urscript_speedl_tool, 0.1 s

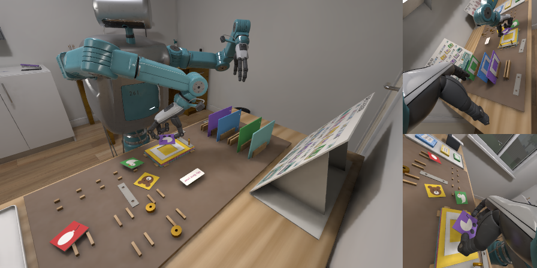R -111 363 557, 0 100 -7, -98 -1 -19, 32, tips 15 15 108, 16 79 109, 6 45 63. L 181 200 881, 0 100 0, -9 0 100, 96, tips 15 12 123, 21 -106 124, 4 -106 125. Base. Camera 1230, 2 52 86, 100 -4 0

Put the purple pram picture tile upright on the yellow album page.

speedl(in_tool([-0.002, -0.003, 0.029, 0.09, -0.03, -0.75]), a=5) # right
rq_move(210) # right
set_thumb([0.000, 0.000, 0.000]) # right
set_index([0.000, 0.000, 0.000]) # right
set_middle([0.000, 0.000, 0.000]) # right
speedl(in_tool([0.000, 0.000, 0.000, 0.00, 0.00, 0.00]), a=5) # left
rq_move(0) # left
set_thumb([0.000, 0.000, 0.000]) # left
set_index([0.000, 0.000, 0.000]) # left
set_middle([0.000, 0.000, 0.000]) # left
set_base([0.000, 0.000, 0.00])
